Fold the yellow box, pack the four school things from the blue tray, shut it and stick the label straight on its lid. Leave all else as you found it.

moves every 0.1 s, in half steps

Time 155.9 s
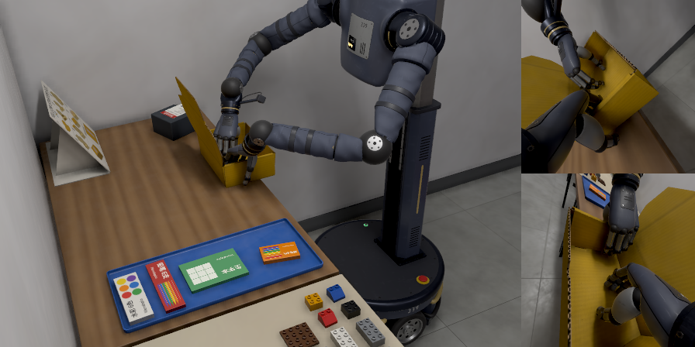C531 R464732659500600499480499402040t515519625i521575626m505574625r488574621l473577609e489671758 L473731622478597491539500408037t515478624i521426625m504427625r487428621l472426609e566688583

Lm500501500l501505500
Lt500496500m500498500r500505500l501505500
Lt500496500m500498500l500505500
Lt500496500i499500500r500499500l500505500
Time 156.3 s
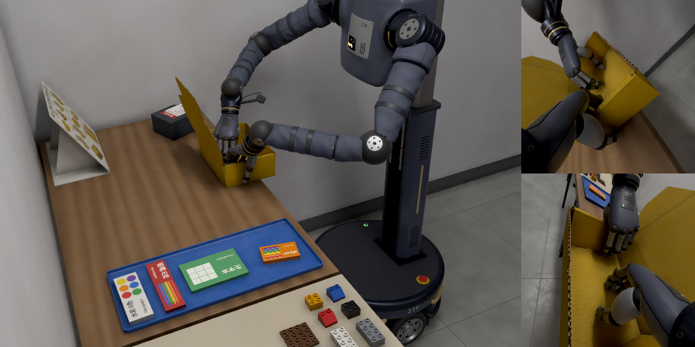C531 R464732658500600499480499402040t516519624i521575626m505574625r488574621l473577609e489671758 L473731622478597491539500408031t515473624i521426625m504427625r487431622l472433609e566688583

Rt499500500 Lt500496500r500499500l500505500
Lt500496500l500505500
Lt500496500l500505500
Ri499499499 Lt501493498i500505499m500502499r500501500l500493500
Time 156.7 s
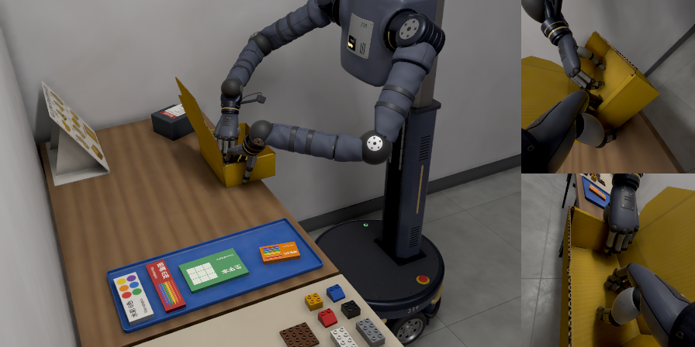C531 R464732658500600499480499402040t515520624i521575626m505574625r488574621l473577609e489671758 L473731622478597491539500408030t515471625i521425625m504426625r487430622l472437609e566688583

Lt502479492i500513497m500507498r500504499
Lt504466484i500519495m501510497r501505499l500494500
Lt504465483i500519495m501510497r501505499l500498500
Rt501500501i501501501 Li499519495m500510498r501505499l500502500
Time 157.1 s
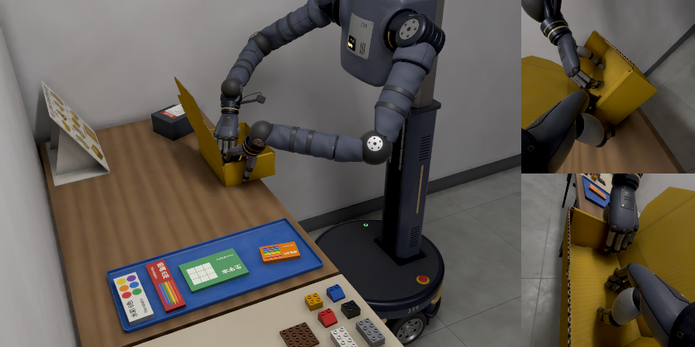C531 R464732658500600499480499402041t514518624i520574625m505574625r488574621l473577609e489671758 L473731622478597491539500408015t516462622i521432624m504432624r488433621l472430609e566688583

Li499519495m500509498r500505499
Lt504473486i499518495m500509498r500505499l500503500
Rt501502500 Lt503479490i500517495m500508498r500504499l500503500
Rt501503500 Lt503479489m500509497r500505499
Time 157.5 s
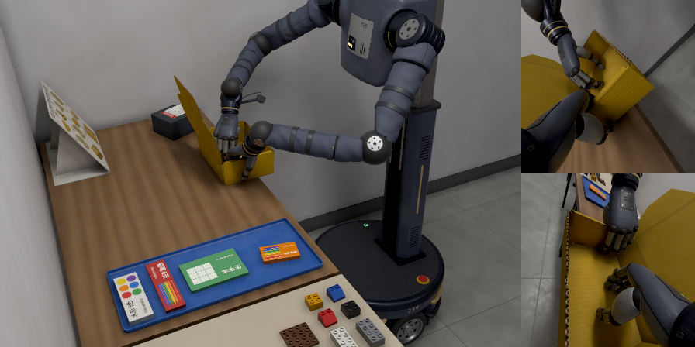C531 R464732659500600499480499402042t514518625i521574626m505574625r488574621l473577609e489671758 L473731622478597491539500408004t516455620i521437624m504436624r488436621l472433609e566688583

L497498499497500507500t503477488i499517494m500509497l500503500
L497496499492500517500t503476487i499518493
Rt502503499 L497494499488500526500m501509496r500505499l500503499
L494494499486498530500
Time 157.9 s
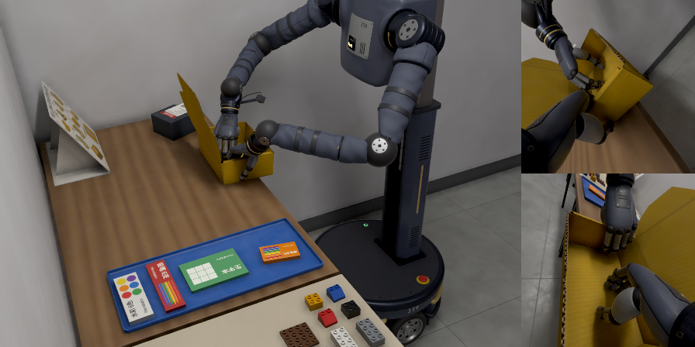C531 R464731658500600499480499402038t516521624i521574626m504574625r488574621l473577609e489671758 L472730622465592485539500408003t516455621i522437624m504436624r487436621l472436609e569689582

Rt500500499 L492494498487498532500
Rt499498500i500500499 L493494497489500531500m500510496r501506498
Rm499501501 L493494497488500529500
L493496497488500526500
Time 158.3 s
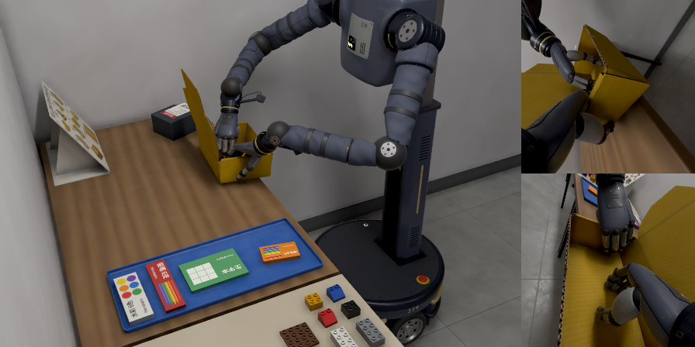C531 R464731658499600498480498402039t515520624i521574625m504574624r488574621l473577609e489671758 L469729622447581477539499408004t516456621i522438624m504437624r488436622l472436609e575692582

L491500496494502520500
Ri500500501 L484504494498508511500
Rm501502502 L481510493499510506500t502474487i498516494r500506498l501501500
Rm501502502 L486516493
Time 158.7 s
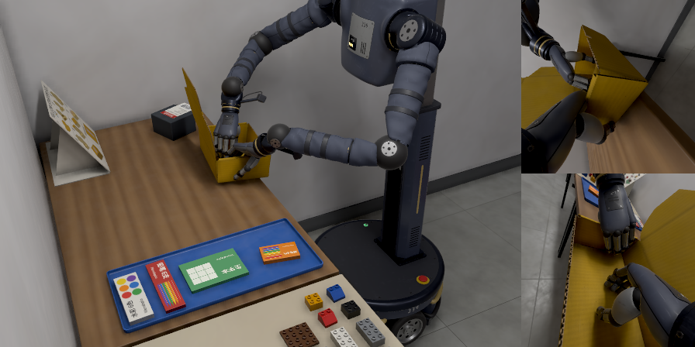C531 R464731659499600498480498402040t515519624i521575626m504574625r488574621l473577609e490671758 L467729622441578479534500406004t518457622i521439624m504438624r488437621l473436609e575691581

Rm501502502 L493518493
hold
Rm501502502 Lt500473486i499514495m500509496r501506498
hold
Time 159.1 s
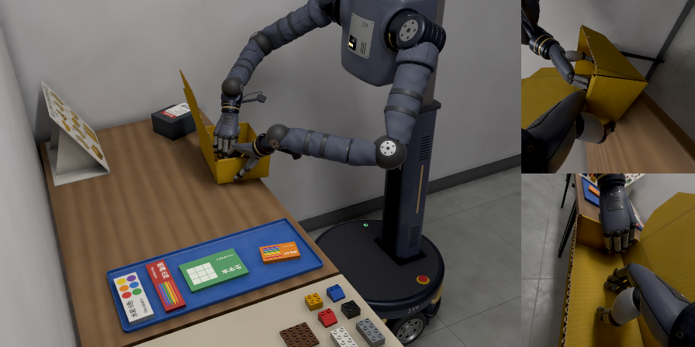C531 R464731659499600498480498402040t515519624i521574626m504573625r488574621l473577609e490671758 L467730622442579479534500406004t517457622i521439624m504438624r488437621l473436609e575691581

Rm501503501 Lt499474486m500510495
Rm501503501 L494518494
L494524494
Rm500503501 L496528493
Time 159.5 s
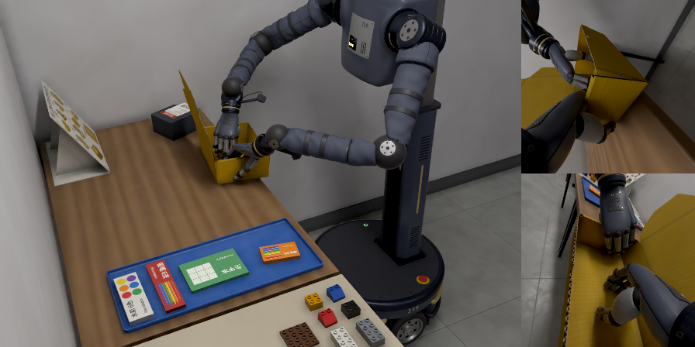C531 R464731659499600499480498402040t515519624i521574626m505574626r488574621l473577609e490671758 L467730622443579479534500406003t517457622i521439624m504438624r488437621l473436609e574691581

L496534493t503470482i499515494m500507497r499504499
Rm500503501 L497536492
hold
L497532492
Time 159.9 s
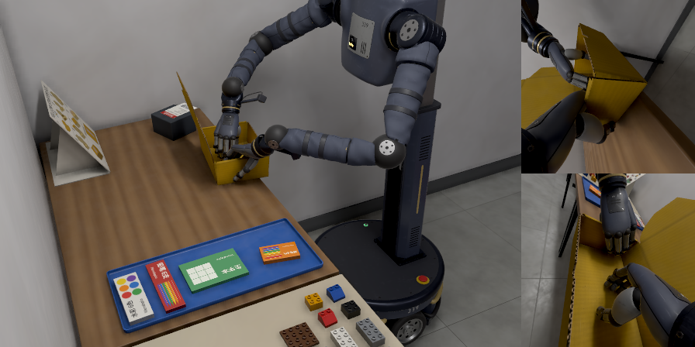C531 R464731659499600499480499402040t515519624i521574626m504574626r488574621l473577609e490671758 L467731622444580479535500406004t517457622i521439624m504437624r487437622l473436609e574691581

hold
hold
Re505512497
Rm500504501e520532494
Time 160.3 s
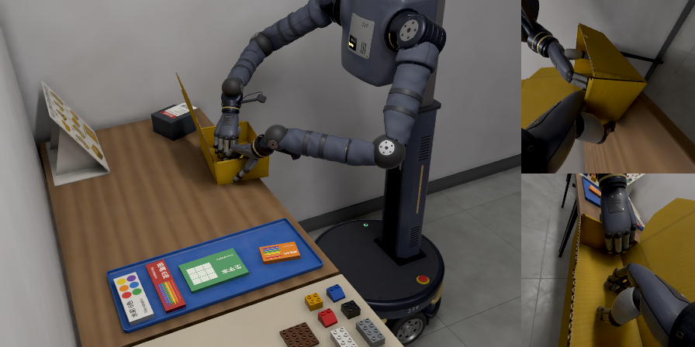C531 R464731659499600499480499402040t515519624i521574626m504574626r488574621l473577609e490672758 L467731622444580479535500406004t517457622i521439624m504437624r487437622l473436609e574691581

Re531546492
Rm499503500e535552487
Re537552483
Re538552481
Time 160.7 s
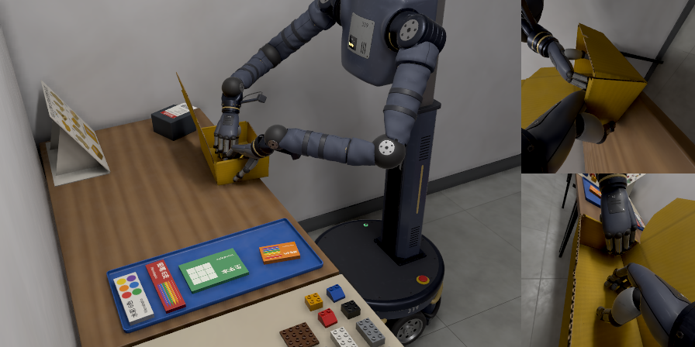C531 R464731659500600499480499402041t515519624i521574626m504576625r488574621l473577609e497682756 L467731622444580479535500406004t517457622i521439624m504437624r487437622l473436609e574691581

Re540550477
Re541550471
Rm500500501e543548468
Re545546462
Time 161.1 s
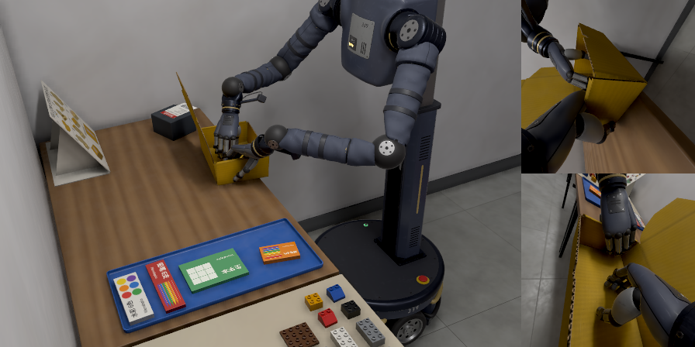C531 R464731659500600499480499402041t515519624i521574626m504576626r488574621l473577609e506693751 L467731622444580479535500406004t517457622i521439624m504437624r487437622l473436609e574691581

Re539536465
Rm501499500
hold
hold
